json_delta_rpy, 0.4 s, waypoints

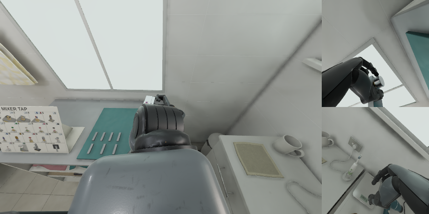R 559 -137 291, 0 0 -100, 100 -9 0, 15, tips 17 25 123, 25 68 125, 6 44 75, -13 40 66. L 54 661 153, -95 30 0, -29 -94 -19, 23, tips 17 -19 123, 26 -73 125, 6 -44 72, -13 -40 65. Base. Head 85 46. Camera 57 80 682, 6 69 -72, 100 -9 0

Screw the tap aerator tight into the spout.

{"right": {"position": {"x": 0.0, "y": 0.2, "z": -0.3}, "thumb": {"thumb_x": 0.3, "thumb_y": -0.1, "thumb_z": 0.0}, "index": {"index_x": 0.3, "index_y": 0.0, "index_z": 0.0}, "middle": {"middle_x": 0.0, "middle_y": 0.0, "middle_z": 0.1}, "ring": {"ring_x": -0.3, "ring_y": 0.8, "ring_z": -0.8}}, "left": {"position": {"x": -1.4, "y": -0.1, "z": -1.1}, "rotation": {"roll": -0.1, "pitch": 0.5, "yaw": -5.6}, "grip": 0.23, "thumb": {"thumb_x": -0.1, "thumb_y": -0.5, "thumb_z": 0.0}, "index": {"index_x": 0.5, "index_y": -0.3, "index_z": 0.0}, "middle": {"middle_x": 0.0, "middle_y": 0.0, "middle_z": 1.5}, "ring": {"ring_x": -0.1, "ring_y": -0.1, "ring_z": 1.2}}, "base": {"forward": -0.1, "left": 0.0, "turn_left": 0.0}}
